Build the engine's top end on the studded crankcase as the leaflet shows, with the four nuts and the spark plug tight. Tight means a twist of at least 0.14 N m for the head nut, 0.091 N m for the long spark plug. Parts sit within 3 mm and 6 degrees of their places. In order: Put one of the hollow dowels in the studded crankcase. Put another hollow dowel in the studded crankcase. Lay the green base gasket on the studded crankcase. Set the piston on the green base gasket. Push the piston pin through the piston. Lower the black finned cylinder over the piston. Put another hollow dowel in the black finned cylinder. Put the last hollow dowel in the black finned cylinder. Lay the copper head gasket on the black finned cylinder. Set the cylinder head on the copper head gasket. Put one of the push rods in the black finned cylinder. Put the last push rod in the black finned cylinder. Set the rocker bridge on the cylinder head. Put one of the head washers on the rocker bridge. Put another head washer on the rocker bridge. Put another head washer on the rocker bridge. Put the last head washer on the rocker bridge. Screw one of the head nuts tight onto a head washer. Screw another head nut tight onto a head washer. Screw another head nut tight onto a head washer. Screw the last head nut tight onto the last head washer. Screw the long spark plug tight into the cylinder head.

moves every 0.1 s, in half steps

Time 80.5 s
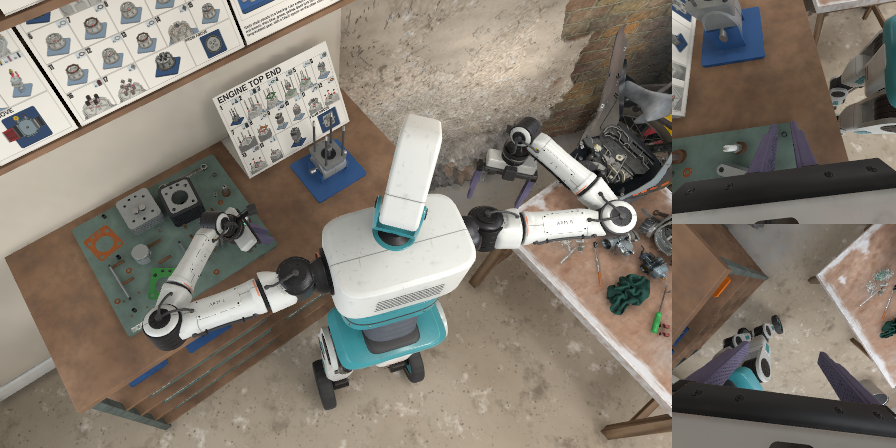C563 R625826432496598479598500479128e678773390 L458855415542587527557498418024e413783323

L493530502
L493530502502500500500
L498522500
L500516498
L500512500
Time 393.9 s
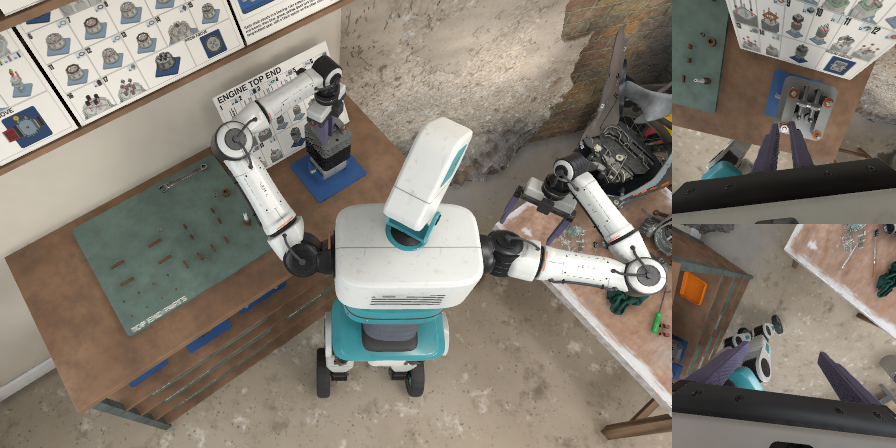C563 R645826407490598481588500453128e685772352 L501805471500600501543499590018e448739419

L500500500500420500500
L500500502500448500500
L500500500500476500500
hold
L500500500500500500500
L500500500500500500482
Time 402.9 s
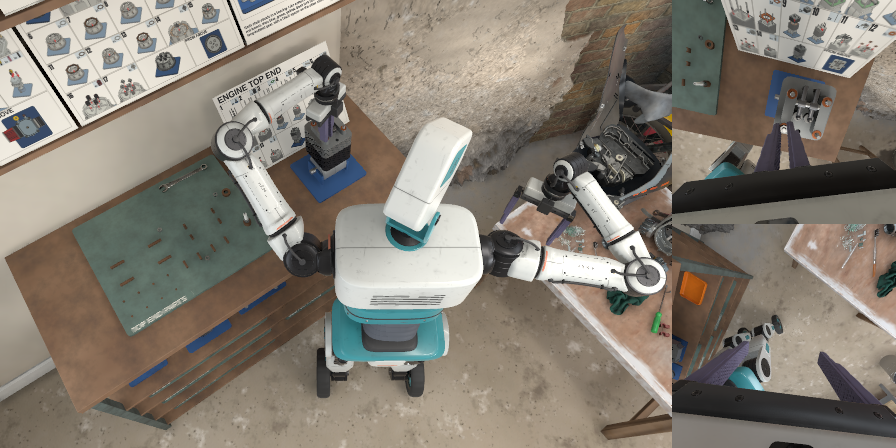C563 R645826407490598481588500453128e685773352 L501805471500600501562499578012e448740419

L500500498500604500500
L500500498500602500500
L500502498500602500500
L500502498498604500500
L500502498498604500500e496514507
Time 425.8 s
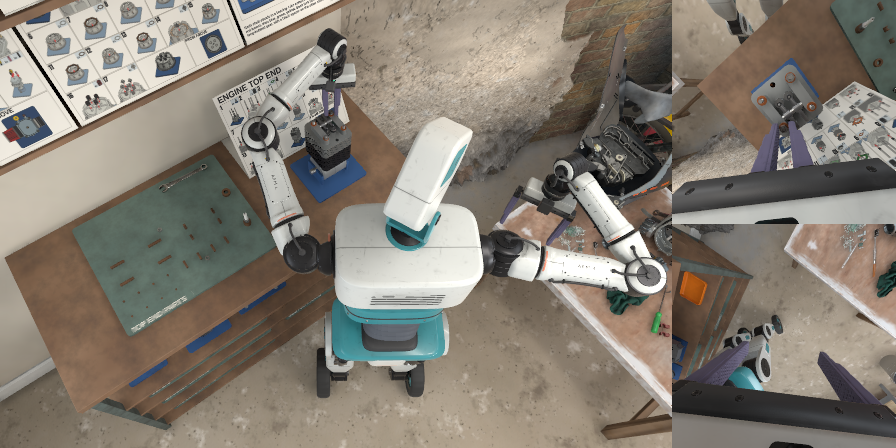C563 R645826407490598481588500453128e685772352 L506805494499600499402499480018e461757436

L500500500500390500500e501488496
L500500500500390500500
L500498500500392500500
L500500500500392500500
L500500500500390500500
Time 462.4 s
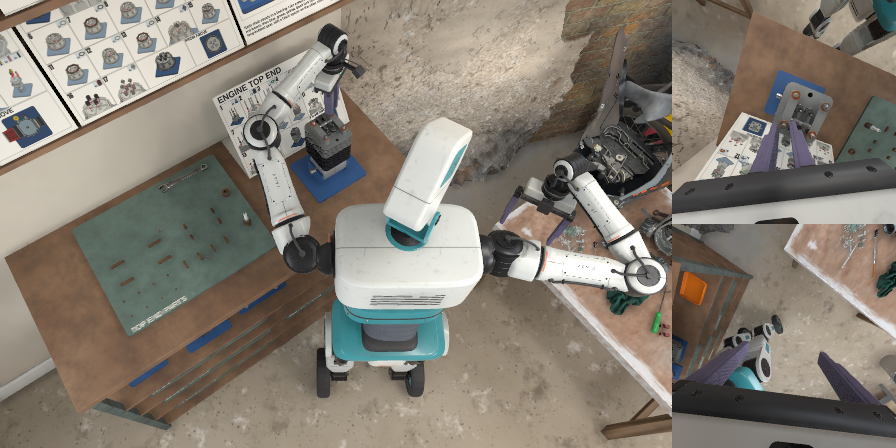C563 R645826407490598481588500453128e685772352 L505801494500600499458499409020e463755436

L488482489502500500500e485482486
L471468476506498501500e462470470
L450480454510496501500e423482452
L432504435513494499500
L422516427512492501500
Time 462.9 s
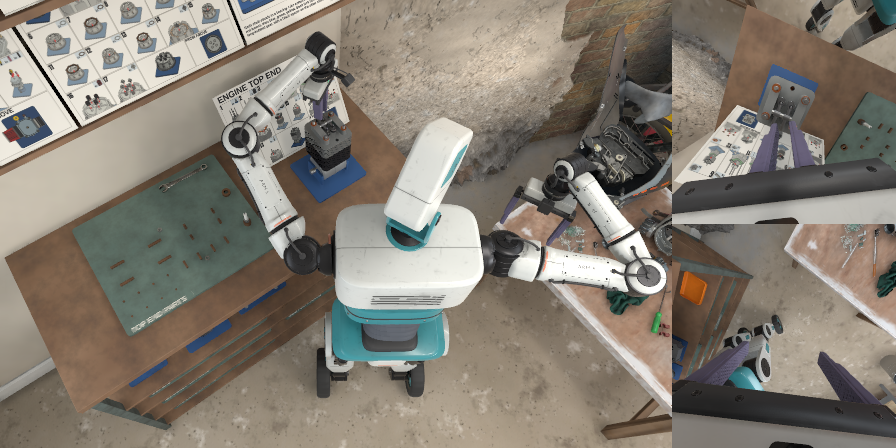C563 R645826407490598481588500453128e685773352 L495798485499600506461505408020e447752426

L422520427512492503500
L424526425509494504500
L424532423509494506500
L424536423507494506500
L426538426503494505500
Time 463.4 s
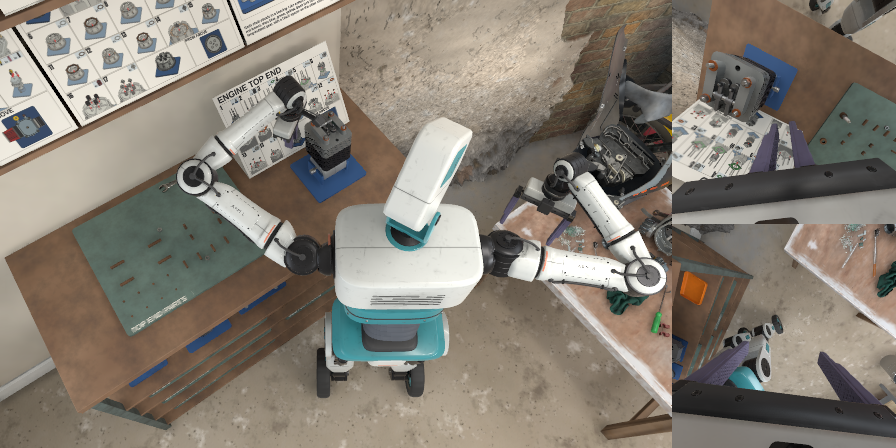C563 R645826407490598481588500453128e685772352 L474805465495598517466514407020e424760405

L425542428500492506500
L425544428500492506500
L425544428499492506500
L427542428495494505500
L430542427493494502500
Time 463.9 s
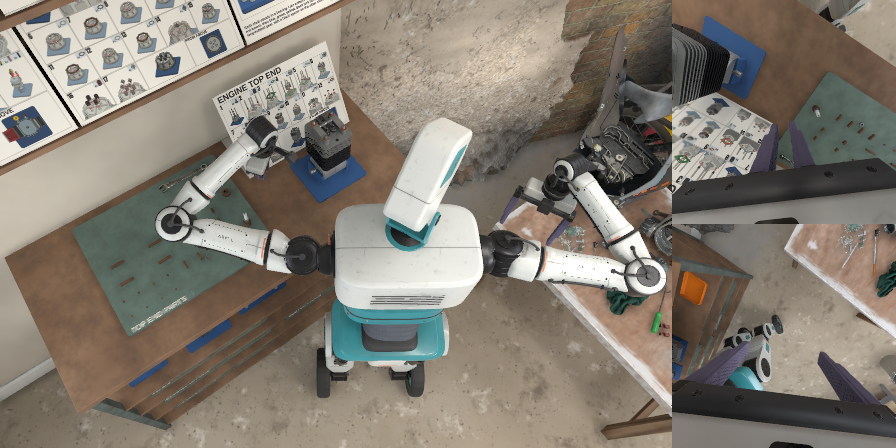C563 R645826407490598481588500453128e685772352 L454817446489598517472513405020e413774381

L432546427493492502500
L432548425492492500500
L432548425492494500500
L433550423490494498500
L435552422489494495500
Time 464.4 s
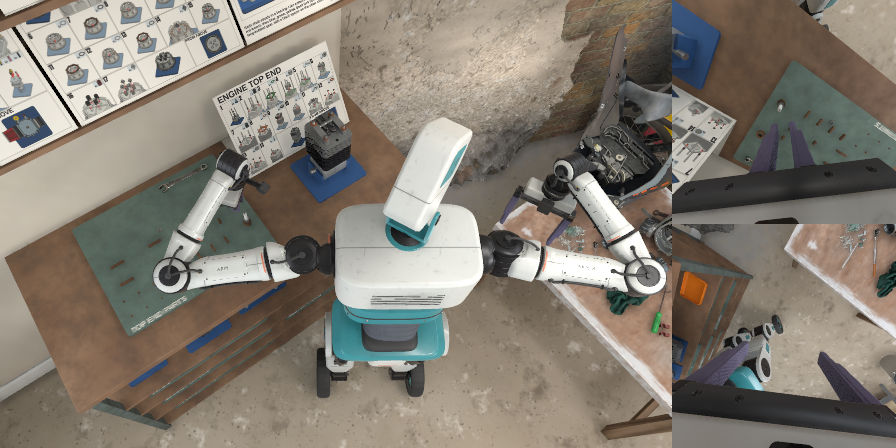C563 R645826407490598481588500453128e685772352 L435830425489599510478507403020e413787353

L435550424489494493500e530514404
L434546428492494492500e535486404
L433544430492494492500e535478420
L437544432492494492500e532490440
Re500502502 L450542446494494492500
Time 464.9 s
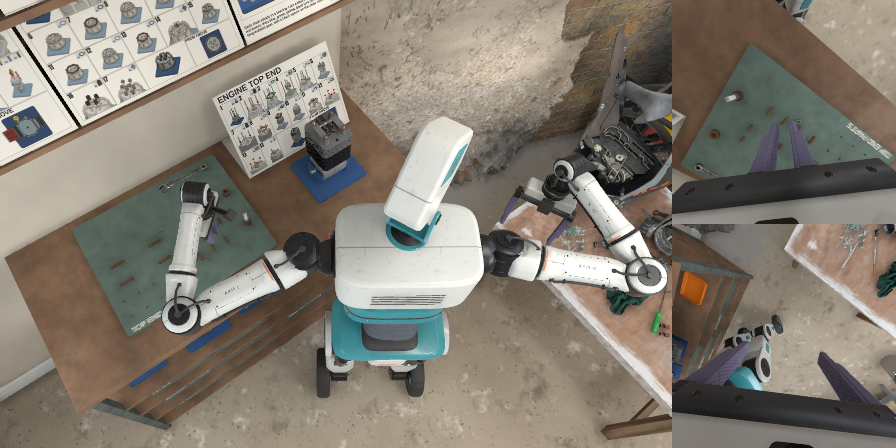C563 R645826407490598481588500453128e685771352 L417843405497600501483501401020e422787329

L463538460496496493500e518502469
Re500504500 L477536476497498497500
L487536486
L495538495
L500534498
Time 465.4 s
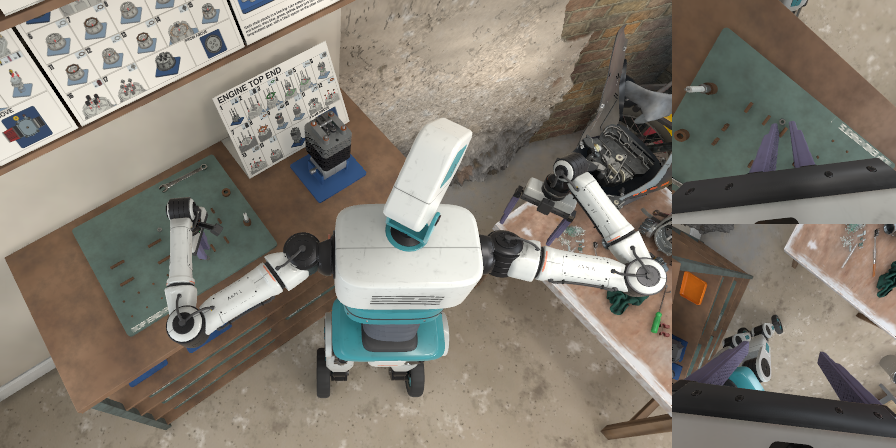C563 R645826407490598481588500453128e685772352 L411853399500600498485499401020e425788325

L502522499
hold
hold
hold
L497518505
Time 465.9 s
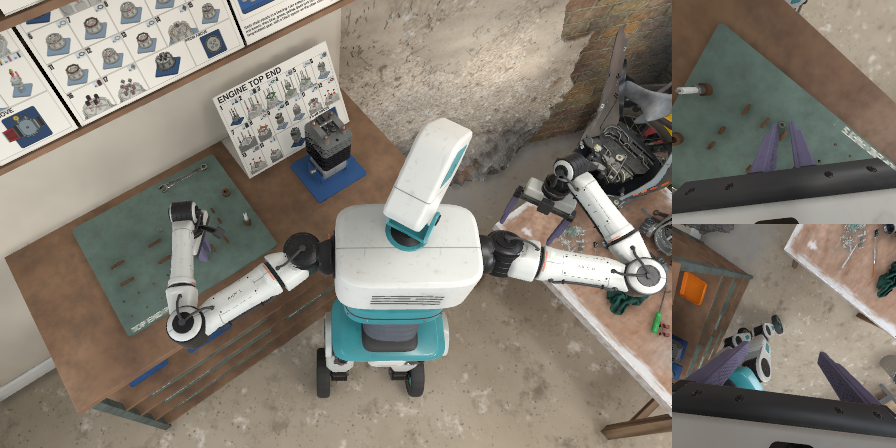C563 R645826407490598481588500453128e685772352 L411856399500600499485499401020e425788325

L493536511502500500500
L494538509
L497528503
L500520502
L500514502
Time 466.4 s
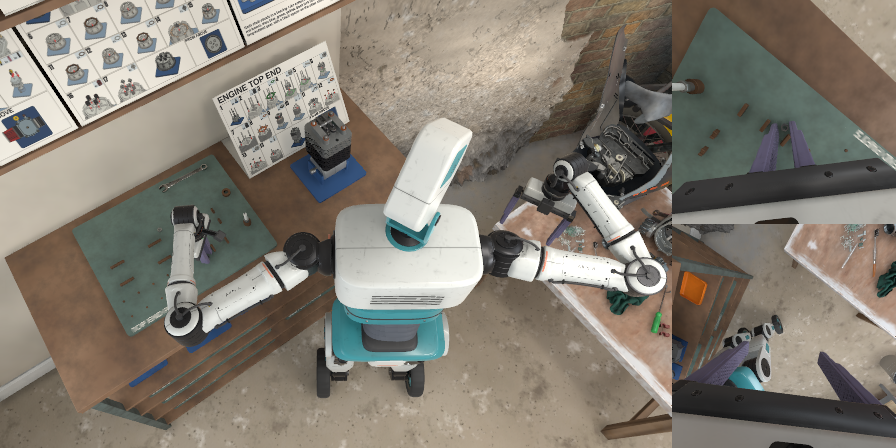C563 R645826407490598481588500453128e685772352 L410865401500600499485499401020e424788326

L500508500
hold
hold
L500500500500500500480
hold
hold
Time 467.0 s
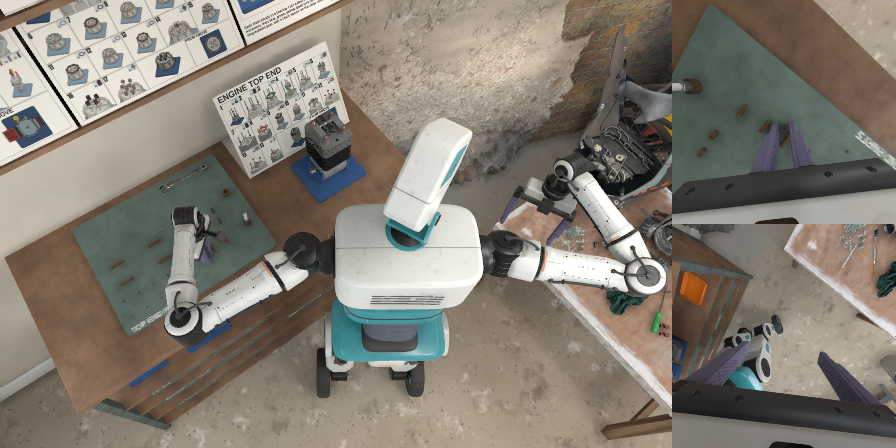C563 R645826407490598481588500453128e685772352 L410865401500600499485499401012e424788326

hold
hold
hold
L500470500
L501438502e503504495
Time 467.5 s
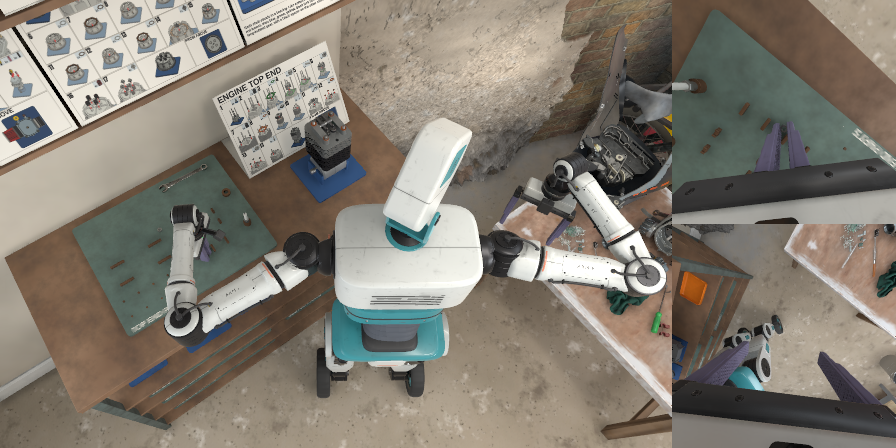C563 R645826407490598481588500453128e685772352 L410861401500600499485499401012e424787326

L505420505
L509414515500498500500
L518418534501492502500
L530426553505484505500e474500547
Re501510504 L542438570508480508500
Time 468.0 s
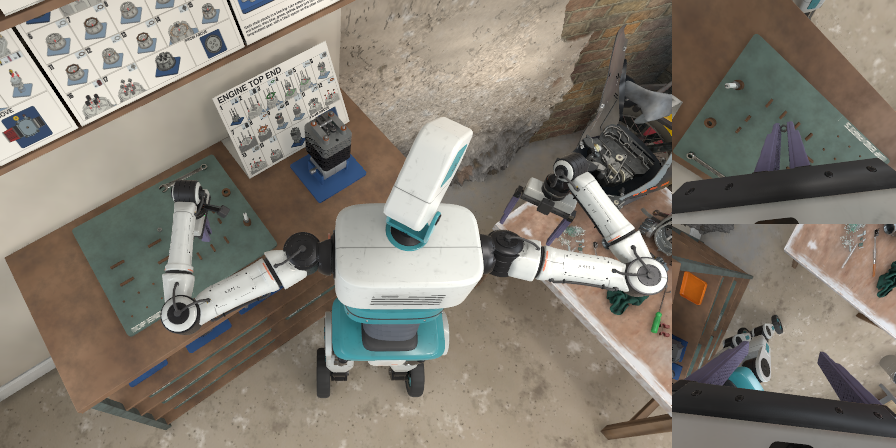C563 R645826407490598481588500453128e684771352 L415839409496600503494502400012e421787331

L552448579510478511500
L560452579510478509500
L564454580511478505500
L567456579512480501500
L569458579512480501500
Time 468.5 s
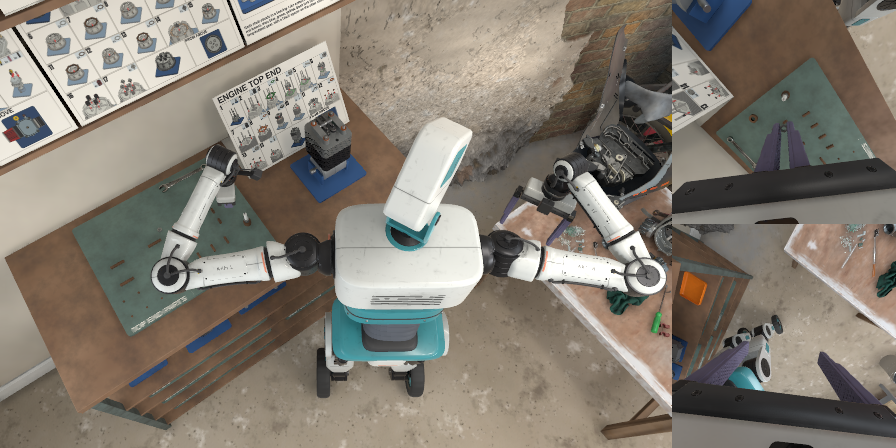C563 R645826407490598481588500453128e685773352 L432826431489599511513512402012e413783354

L571458578511480499500
L574458576512480495500
L576458575510480494500
L577456573510480494500
L581460570508480492500
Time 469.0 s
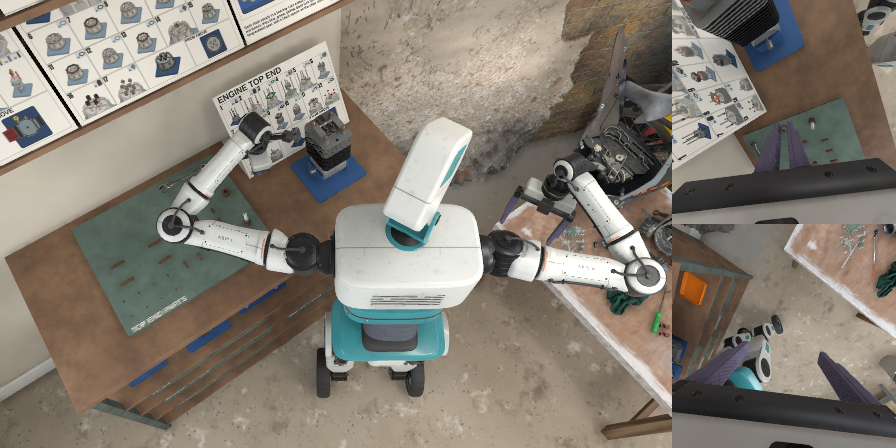C563 R645826407490598481588500453128e685773352 L453814451490598517533519407012e413776384

L587462565506480491500e533466599
L586462561502480490500e539462592
L587462557503480488500
L590466554501478488500e549462576
L591468550497478489500e558452572
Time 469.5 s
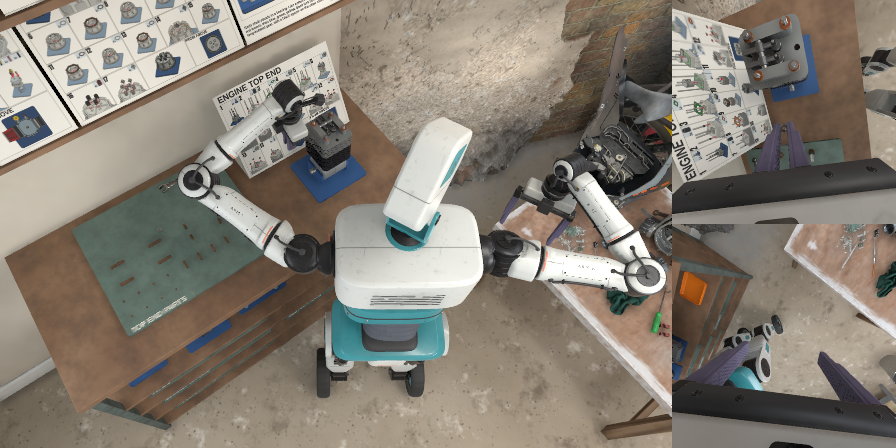C563 R645826407490598481588500453128e685773352 L477805467496599516552516416012e425766409

L595468547494478490500e566446566
L600468544492478490500e573446562
L601470540490476491500e582446558
L597474539489474493500e590448552
L586482534489476495500e588464545
